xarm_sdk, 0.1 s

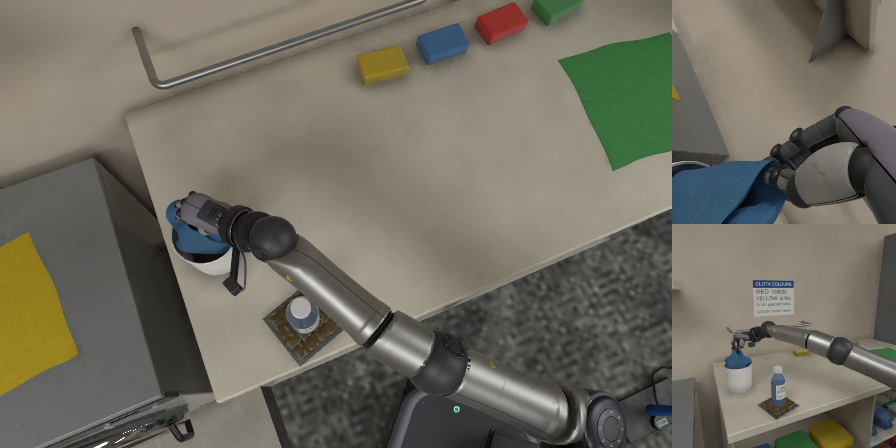R 786 -216 1090, 49 -5 -87, 87 -8 49, 0, tips 12 38 103, 19 44 105, 5 45 105, -11 38 103. Camera 460 -53 1877, 11 -30 -95, -93 -38 1
arm.set_servo_cartesian([786.3, -215.8, 1090.2, 150.7, 0.1, 84.6])
arm.set_gripper_position(0)
arm.move_thumb(11.8, 37.8, 102.6)
arm.move_index(18.7, 44.1, 105.2)
arm.move_middle(4.8, 44.6, 105.3)
arm.move_ring(-11.0, 38.5, 102.6)

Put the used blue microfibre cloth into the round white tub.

arm.set_servo_cartesian([771.9, -205.9, 1070.3, 157.3, 0.0, 85.1])
arm.move_thumb(18.8, 71.3, 79.5)
arm.move_index(15.6, 21.9, 91.9)
arm.move_middle(4.2, 31.3, 98.2)
